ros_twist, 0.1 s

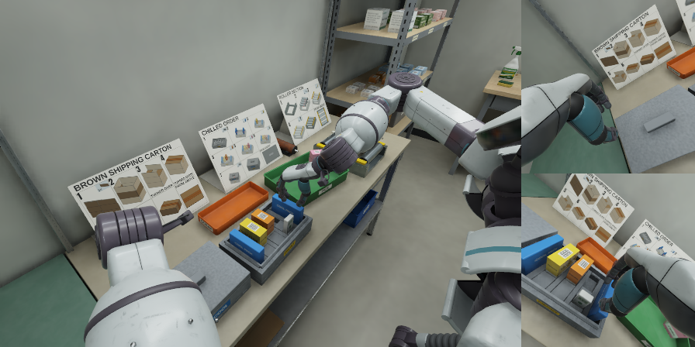R 618 -22 1019, 3 -1 -100, 100 8 3, 35, tips 21 30 153, 30 86 155, 6 86 155. L 708 500 1124, 0 0 -100, -100 5 0, 48, tips 21 -24 153, 30 -92 155, 6 -92 155. Base. Camera 271 635 1671, 48 -65 -59, -80 -60 1

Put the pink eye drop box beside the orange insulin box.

right_twist: {linear: {x: 0.059, y: -0.221, z: 0.004}, angular: {x: 0.02, y: 0.04, z: 0.31}}
right_gripper: {position: 0.040}
right_thumb: {thumb_x: -0.001, thumb_y: -0.016, thumb_z: -0.002}
right_index: {index_x: 0.000, index_y: 0.000, index_z: 0.000}
right_middle: {middle_x: 0.000, middle_y: 0.012, middle_z: 0.001}
left_twist: {linear: {x: 0.000, y: 0.000, z: 0.000}, angular: {x: 0.00, y: 0.00, z: 0.00}}
left_gripper: {position: 0.048}
left_thumb: {thumb_x: 0.000, thumb_y: 0.000, thumb_z: 0.000}
left_index: {index_x: 0.000, index_y: 0.000, index_z: 0.000}
left_middle: {middle_x: 0.000, middle_y: 0.000, middle_z: 0.000}
cmd_vel: {linear: {x: 0.000, y: 0.000}, angular: {z: 0.00}}
